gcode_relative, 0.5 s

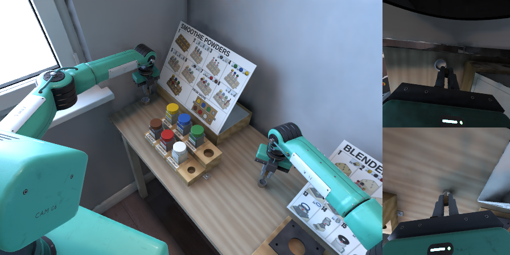R 591 -320 866, 0 1 -100, -7 -100 -1, 11. L 824 281 867, 7 10 -99, 83 -55 0, 8. Base. Camera 64 -219 1624, 62 22 -75, 36 -93 2

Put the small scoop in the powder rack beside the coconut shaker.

T1 G91 G1 X-1.1 Y3.3 Z36.8 A0.2 B-0.2 C-4.0 S8.5
T2 G91 G1 X0.0 Y0.0 Z0.0 A0.0 B0.0 C0.0 S6.2
